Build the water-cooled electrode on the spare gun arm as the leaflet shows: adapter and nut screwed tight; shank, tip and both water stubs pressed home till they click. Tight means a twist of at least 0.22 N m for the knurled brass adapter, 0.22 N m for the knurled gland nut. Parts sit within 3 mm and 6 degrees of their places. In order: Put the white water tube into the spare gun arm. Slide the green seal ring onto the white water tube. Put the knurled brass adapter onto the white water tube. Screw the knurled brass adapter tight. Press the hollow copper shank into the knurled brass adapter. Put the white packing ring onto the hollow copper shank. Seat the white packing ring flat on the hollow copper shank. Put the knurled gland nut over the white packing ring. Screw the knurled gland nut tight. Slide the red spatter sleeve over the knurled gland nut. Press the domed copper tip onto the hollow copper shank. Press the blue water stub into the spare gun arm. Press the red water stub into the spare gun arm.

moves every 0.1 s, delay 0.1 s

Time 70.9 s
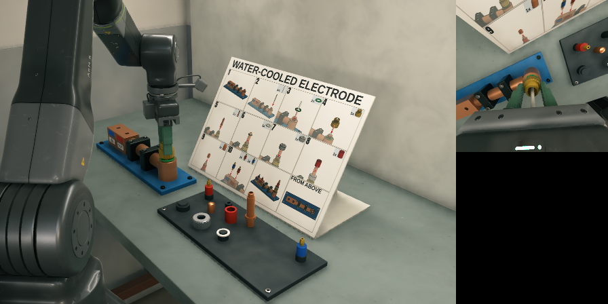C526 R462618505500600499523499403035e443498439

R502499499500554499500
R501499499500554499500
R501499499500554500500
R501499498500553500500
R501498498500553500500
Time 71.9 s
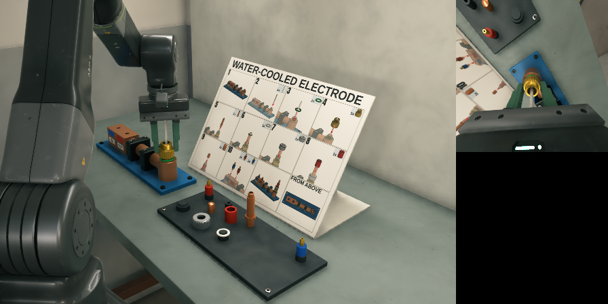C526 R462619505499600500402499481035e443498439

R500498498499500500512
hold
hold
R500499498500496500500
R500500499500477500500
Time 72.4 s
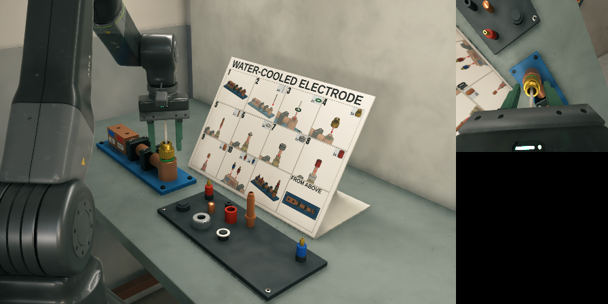C526 R462618505499600499402499482047e443498439

R500500499500457500500
R501500499501448500500
R501500499501446500500
R500499499500446500500
R500499499500446500500
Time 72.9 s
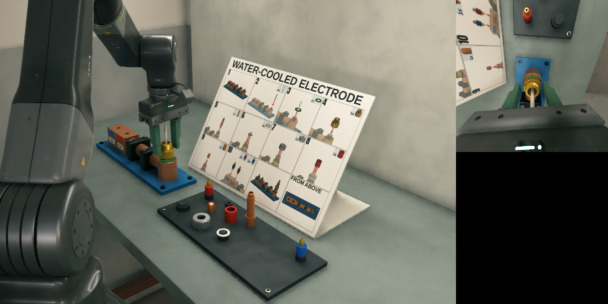C526 R463619505500600500441500419047e443498439

R500499499500446500500
R500499498500446500500
R499499498500446500500
R500499498500446500500
R500498499500447500500
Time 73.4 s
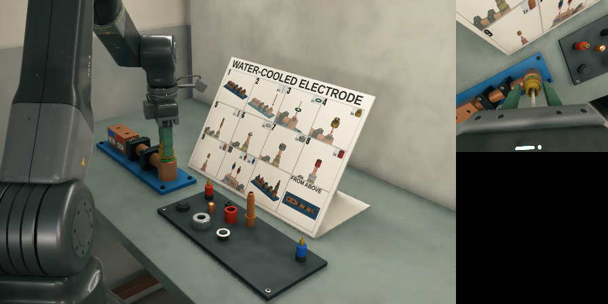C526 R462619505500600500539500408047e443498439

R501498499500447500500
R501499499500446500500
R500499498500446500500
R500499498500446500500
R500499498500446500500
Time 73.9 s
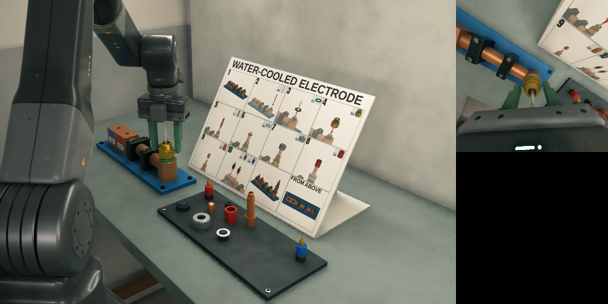C526 R462618505500600500599500486047e443498439

R500499499500446500500
R500499499500447500500
R501499499500447500500
R501499499500446500500
R500499498500446500500
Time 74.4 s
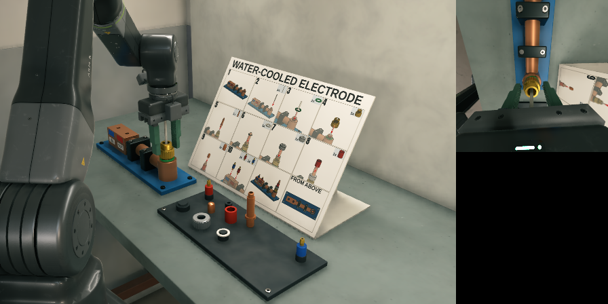C526 R462618505500600500564500577047e443498439

R499499497500446500500
R500499498501446500500
R501499499501446500500
R501499499500447500500
R500499499500447500500
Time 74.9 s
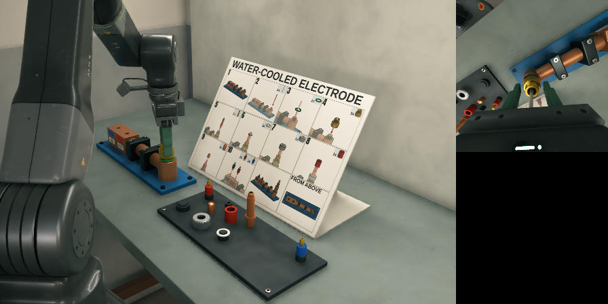C526 R462618505500600500466500594047e443498439

R500499498500446500500
R500499498500450500500
R500499499500469500500
R500499499500489500500
hold
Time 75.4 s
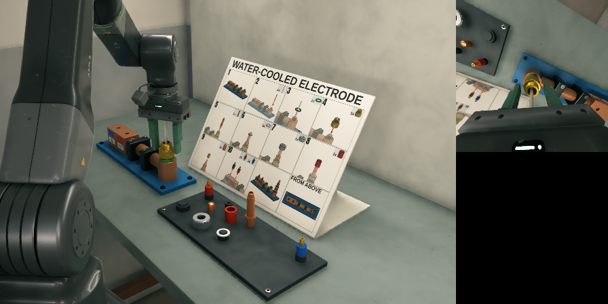C526 R462618505500600500406500534047e443498439

R500499498500500500460
R500499498501501500460
R500499499501501500460
hold
hold
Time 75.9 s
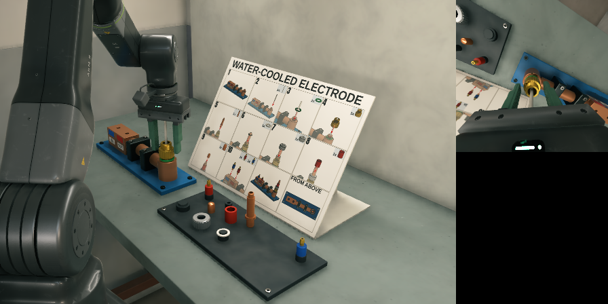C526 R462618505500600500406500533047e443498439

R500499498500500500465
R500499499500503500500
R500499499500522500500
R500499499500543500500
R500499499500552500500
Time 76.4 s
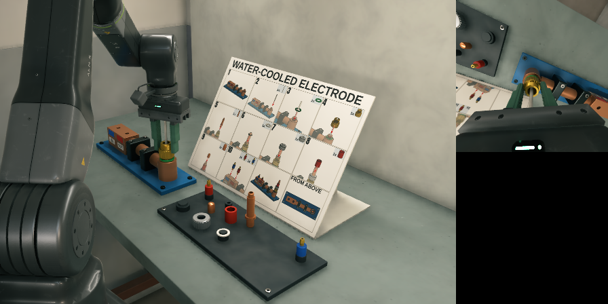C526 R462618505500600500411500546035e443498439

R500500499500554500500
R500500498500554500500
R499500498500554500500
R499500499500554500500
R499499499500554500500
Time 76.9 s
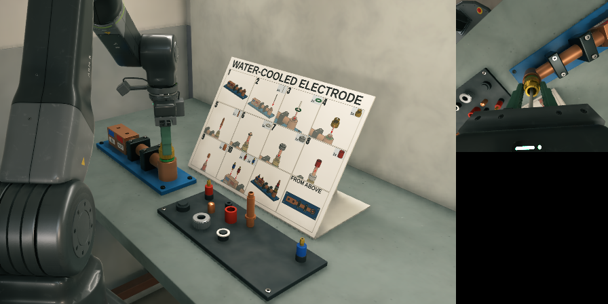C526 R462618505500600500493500600035e443498439

R499499499500554500500
R499500499500554500500
R499500499500554500500
R500500499501554500500
R500500500501553500500
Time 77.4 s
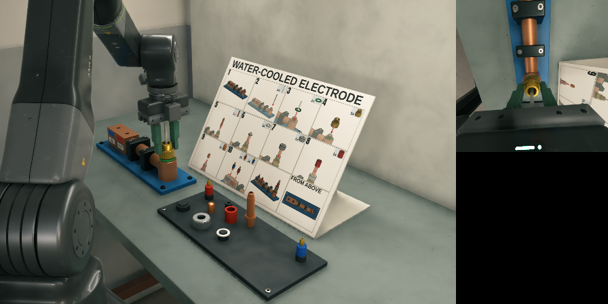C526 R462619505500600500582500558035e443498439

R500500500500553500500
R500500499500554500500
R500500499500554500500
R500500499501554500500
R500500499500554500500
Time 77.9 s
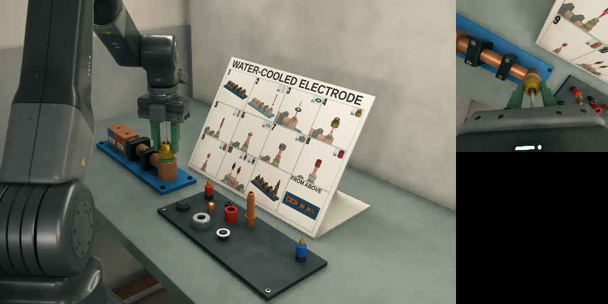C526 R462619505500600499592500460035e443498439

R501500499500554500500
R501500498500554500500
R501500498500554499500
R501500498500554499500
R501500498500554500500
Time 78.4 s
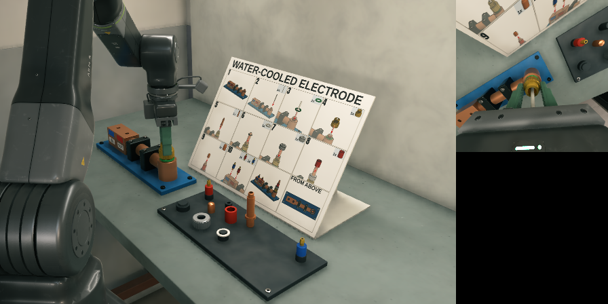C526 R462619505500600500513500401035e443498439

R500500498500554500500
R500500498500553500500
R500500499500553500500
R500500499500554500500
R501500499500550500500
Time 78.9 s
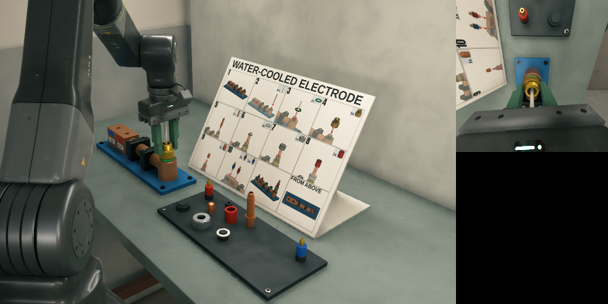C526 R462619505500600500422500437035e443498439

R501500499500531500500
R501500499500511500500
hold
hold
R500500498500500500514
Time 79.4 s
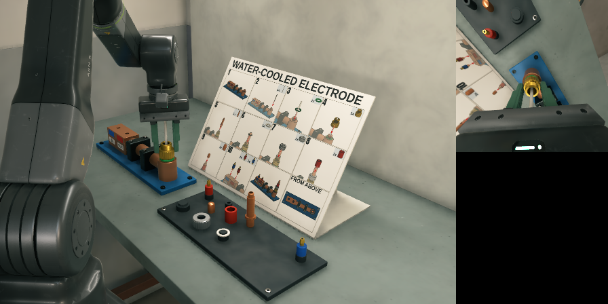C526 R462619505500600500402500481035e443498439

R500500498500500500512
hold
hold
R501499499500496500500
R501499499500477500500
R500499499500457500500
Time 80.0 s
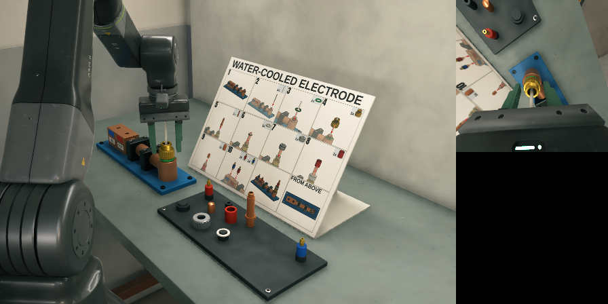C526 R462619505500600500402500479047e443498439

R499499499500448500500
R500499499500446500500
R500499499500446500500
R500499499500446500500
R500499498500446500500
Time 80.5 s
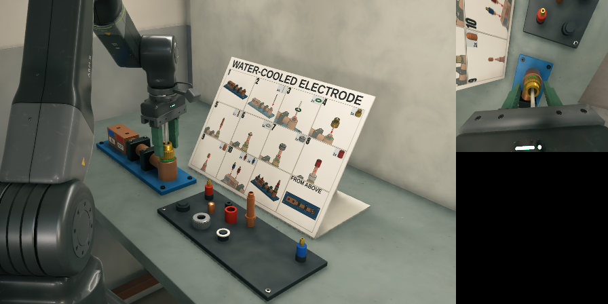C526 R462619505500600499459499409047e443498439

R500499498500446501500
R500499498500446501500
R501499498500446500500
R500499498500447500500
R500499499500447500500
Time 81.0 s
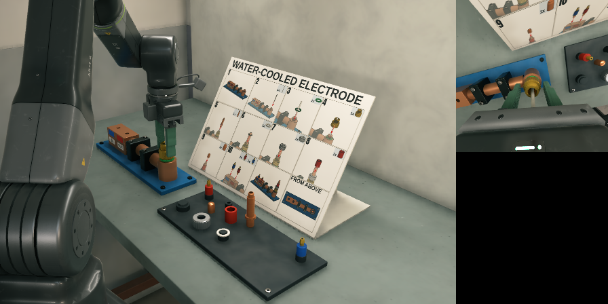C526 R463619505500600499557499418047e443498439

R500499499501446500500
R500500499501446500500
R500499499500446500500
R500499499500446500500
R500499498500446500500
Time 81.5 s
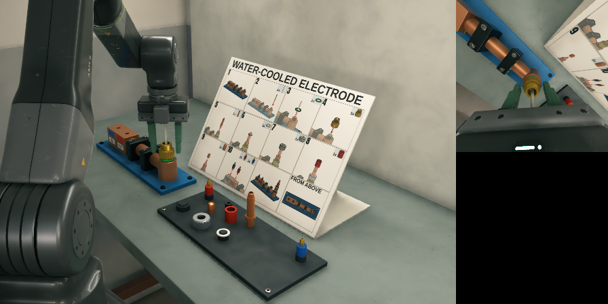C526 R462619505500600500600500507047e443498439

R500499498500447500500
R500499499500447500500
R500499499500446500500
R500499498500446500500
R500499498501446500500
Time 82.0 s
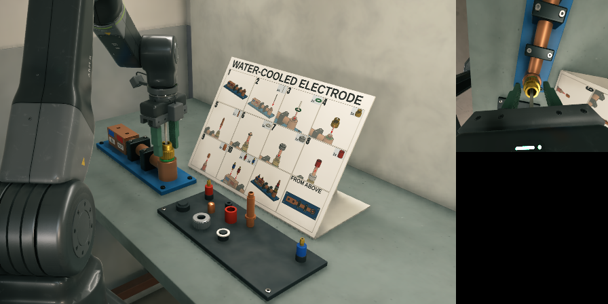C526 R462619505500600500546500589047e443498439

R501499498501446500500
R501499499500446500500
R501499499500447500500
R500499499500447500500
R500499498500446500500
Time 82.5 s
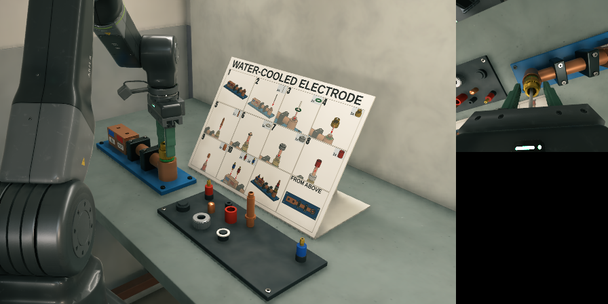C526 R462619505500600500448500585047e443498439

R500499498500450500500
R500499498501469500500
R500499499501489500500
hold
R500499499500500500460
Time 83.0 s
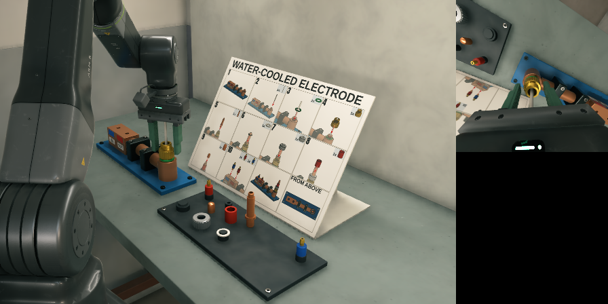C526 R462619505500600500405500532047e443498439

R500499498500501500460
R500499498500501500460
hold
R500499499500500500463
hold
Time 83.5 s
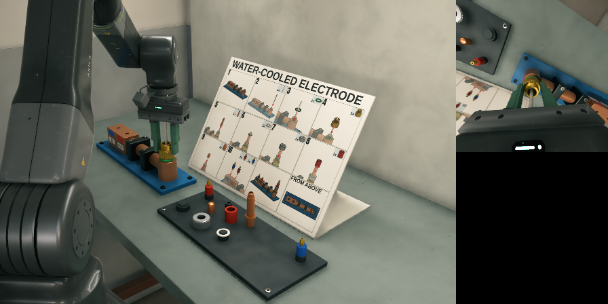C526 R462619504500600500406500533035e443498439

R501499499500503500500
R501499499500523500500
R501498499500544500500
R501498499500552500500
R501498499500554500500
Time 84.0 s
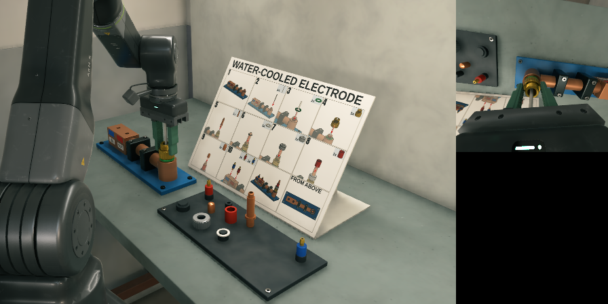C526 R462619505500600500428500570035e443498439

R501498499500555500500
R501498499500555500500
R501498499500555500500
R501498500500554500500
R501498500500554500500
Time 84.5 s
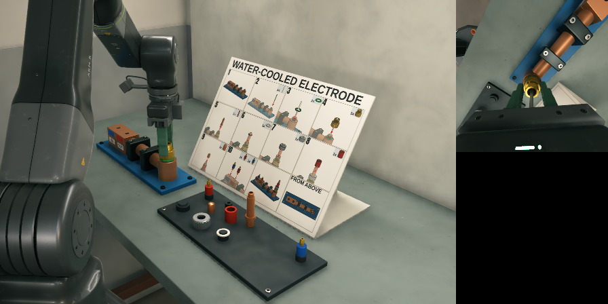C526 R462619505500600500523500597035e443498439

R501498500500555500500
R501498499500555500500
R501498499500555500500
R501498499500555500500
R501498499500554500500
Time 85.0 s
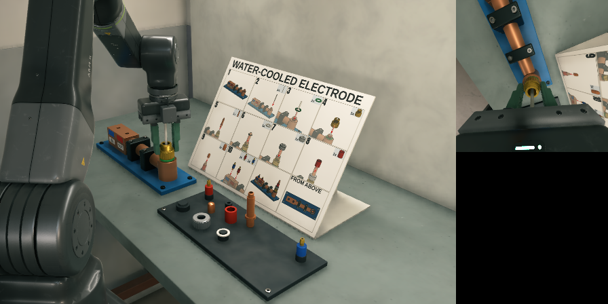C526 R462619505500600500596500529035e443498439

R501498499500554500500
R500498498500554500500
R500498498500554500500
R500498498500554500500
R500498499500554500500
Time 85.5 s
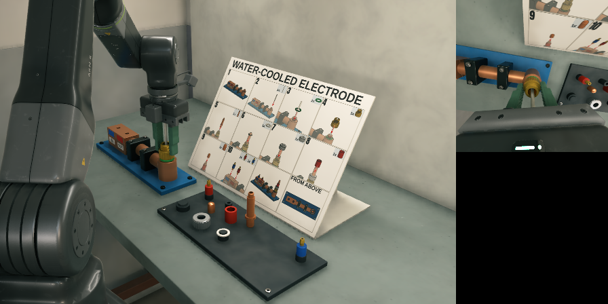C526 R463619505500600500574500433035e443498439

R500499499500554500500
R500499499500554500500
R500499499500551500500
R500499499500533500500
hold
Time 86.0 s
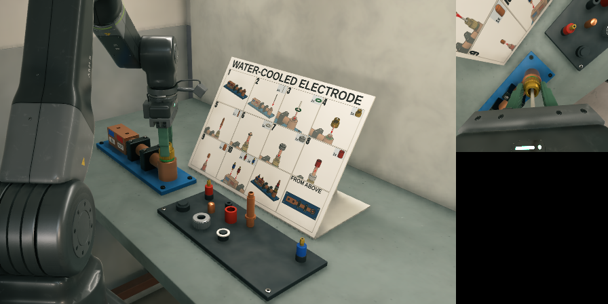C526 R463619505500600499489499401036e443498439

hold
hold
R500499499500501500515
R500499499500501500512
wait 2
R500499499
hold
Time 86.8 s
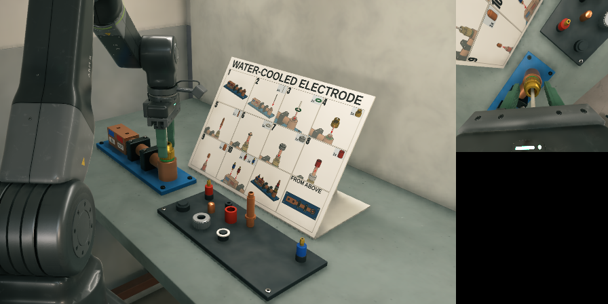C526 R463619505500600499484499401051e443498439

hold
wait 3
R501485499
R501470499500498500500
R500457498500497500500
R501452496500496500484
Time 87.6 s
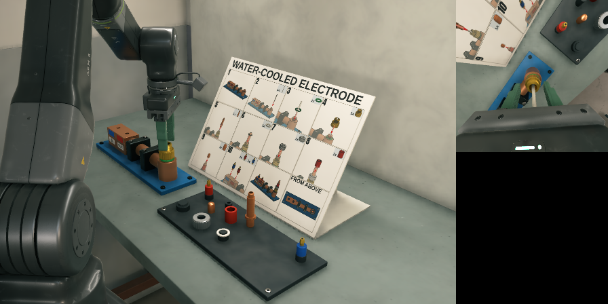C526 R463613505500600499485499401048e443496436

R503455494500495500500
R507464489500494500500
R516481480500493500500
R524497471500492501500
R531507466500492501500
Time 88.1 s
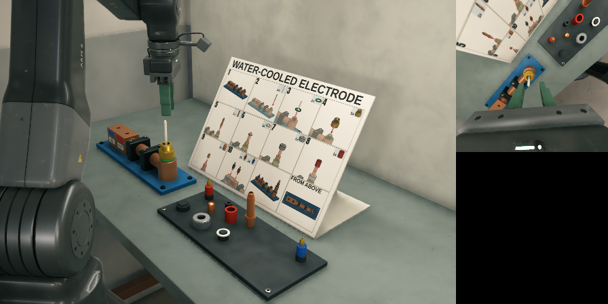C526 R466593500500600500495500400032e443488423

R535512463500492500500
R535513462500491499500
R533512462500491499500
R533510461500491500500
R534511460500491500500
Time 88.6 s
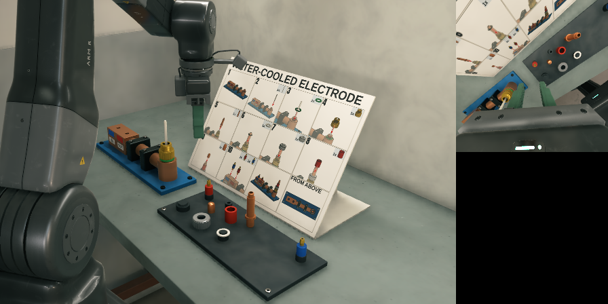C526 R485599481500600500511500401032e450485415

R534511460500492499500
R534511461499492499500
R533512462499492500500
R530514465500493500500
R520516476500495499500
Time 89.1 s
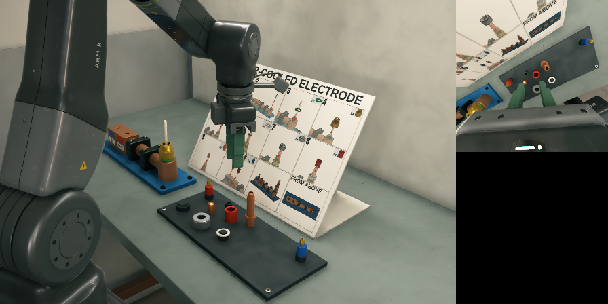C526 R504606460499600500528500404032e459484410

R510516487
R503510496
R500503499
R499500499500499500500
hold
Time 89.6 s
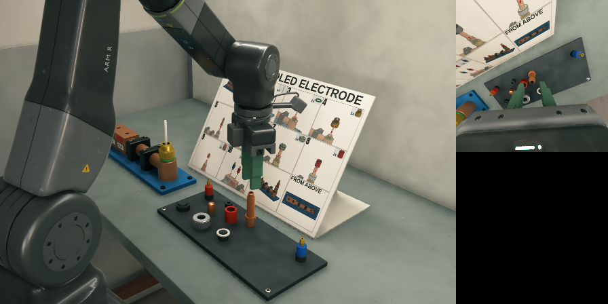C526 R510612453500600500532500405032e463486411

hold
hold
hold
R499499500
hold
R499500500
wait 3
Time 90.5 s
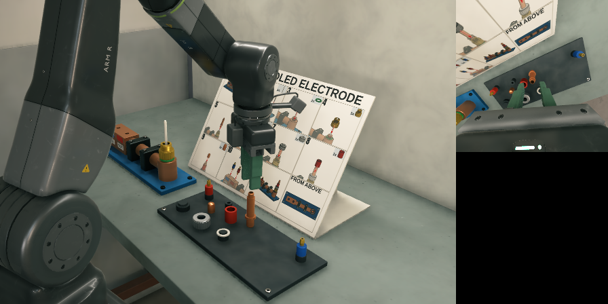C526 R510612454500600500533500405032e463486411

R501510499
R503521499
R502526499
R500526499
R499524498
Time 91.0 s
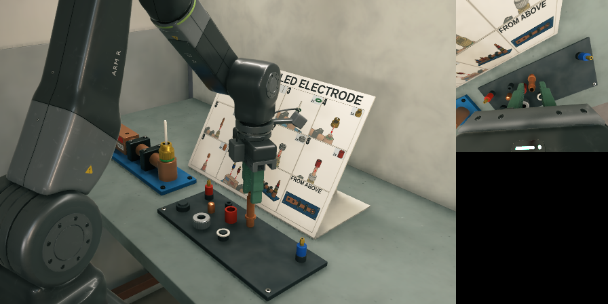C526 R511621453500600499533500406032e467489416

R499519498
R500510499
hold
R499499499
R499499499
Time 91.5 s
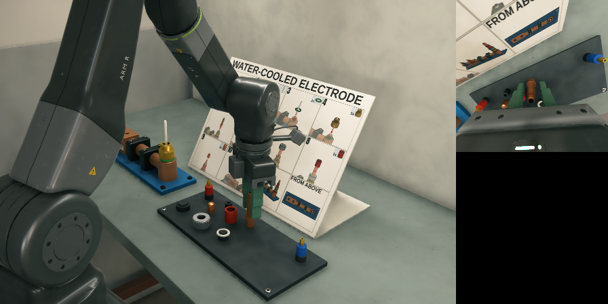C526 R511628453500600500533500405032e471493422

R499499499500500500468
hold
hold
hold
hold
hold
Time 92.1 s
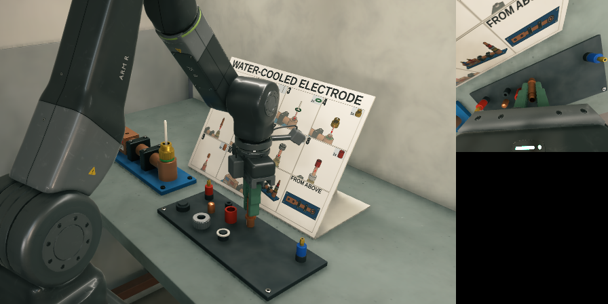C526 R511628453500600500533500406015e470492422

hold
hold
R501487499
R500474500500499499500
R496463503500497499500
R491460509500496500500
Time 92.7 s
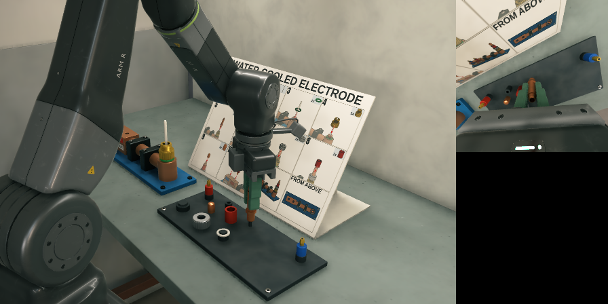C526 R511623453500600500533500406015e468490418

R482466519500495500500
R474475529500494500500
R470480533500494500500
R470481533500494501500
R469481533500494501500
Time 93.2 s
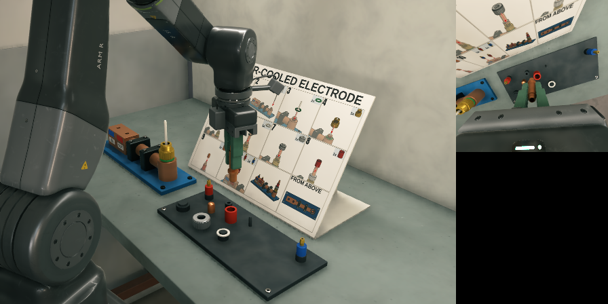C526 R500606465501600499542499409015e457485412

R469481533501495500500
R469480535501495500500
R469480536500494501500
R469480535500494501500
R468480532500495500500
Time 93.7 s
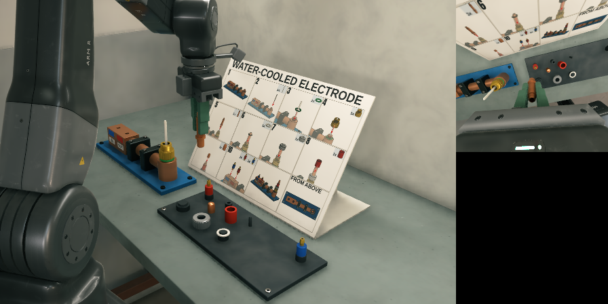C526 R483596484501600499552499414015e449485416

R469480531501495500500
R471482530501495501500
R475487525500495501500
R479493520500496500500
R487503512501497500500
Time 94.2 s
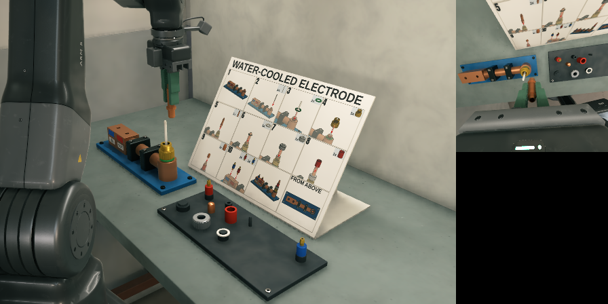C526 R466587501500600499560499420015e443487421

R494511505501498500500
R499509500500499500500
hold
hold
hold
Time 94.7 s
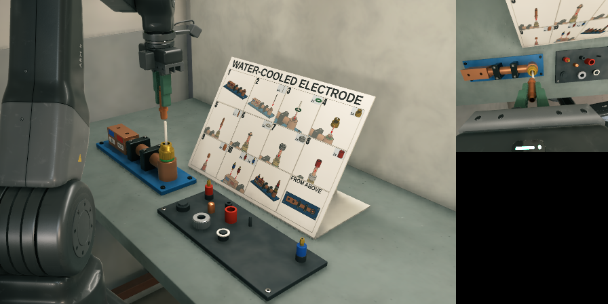C526 R462590505501600500563499422015e442489425

hold
R501499498
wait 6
R501500497
R502501497
R502503498
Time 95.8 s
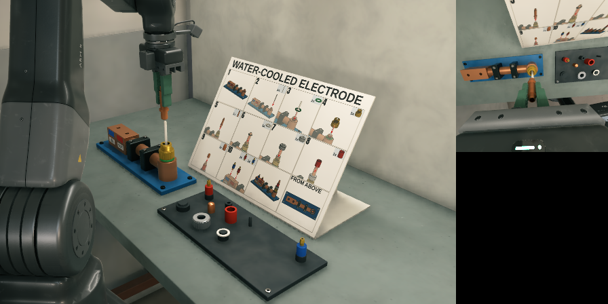C526 R463590505501600500563499422015e442489425

R501504498
R500503498
hold
hold
hold
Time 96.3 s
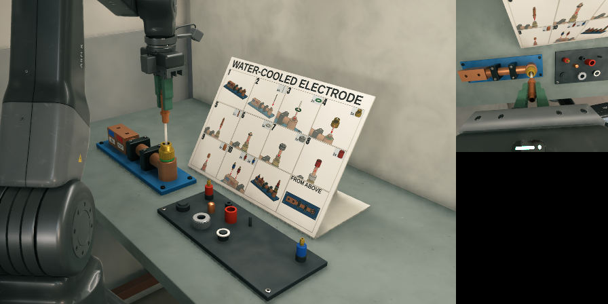C526 R463592504501600500563499422015e442489425

R500507499
R500516499
R499521500
R499521501
R499519500
R500515499
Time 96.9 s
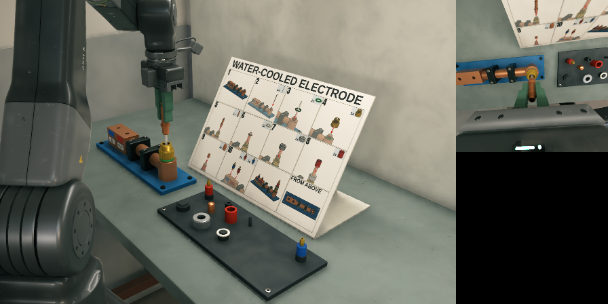C526 R463600505501600499563499422015e442492430

R500508499
hold
hold
R500498498
hold
hold
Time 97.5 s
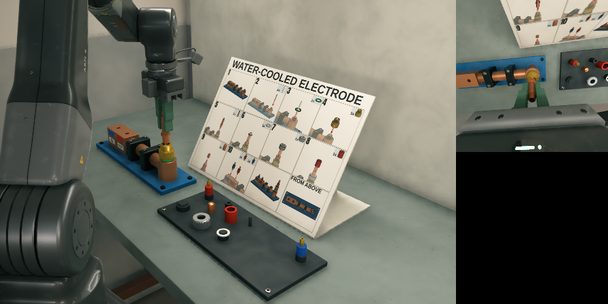C526 R463605505501600500563499422015e442493432

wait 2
R501499498
R501500497
R500501497
R500502498
R500502498
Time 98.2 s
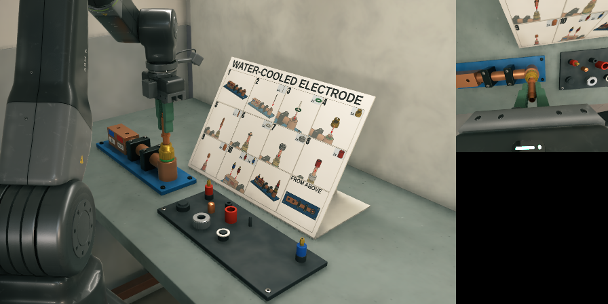C526 R463606505501600500563499422015e442493432

hold
hold
hold
R501504498
R501510497
R501512497
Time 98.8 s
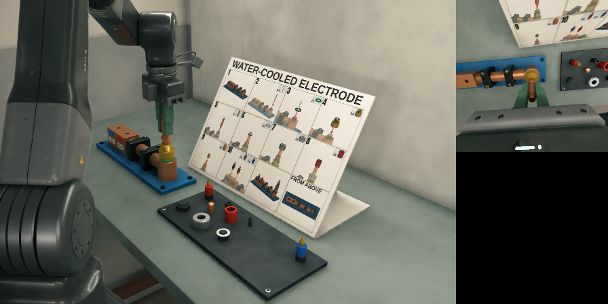C526 R463608505500600500563500422015e442493433

R500510497
R500509497
R500511497
R500514497
R500517497
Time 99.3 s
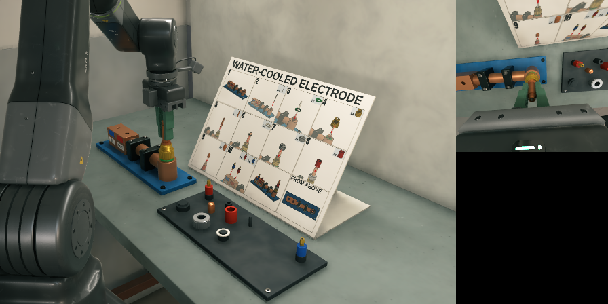C526 R463610505501600500562500422015e443495435

R500518497
hold
hold
hold
R500504497
R500497498
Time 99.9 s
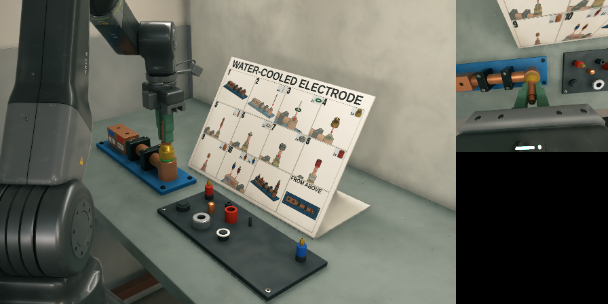C526 R462612505501600501562500422015e442495435

R500495497
hold
hold
R500495498499499501514
hold
hold
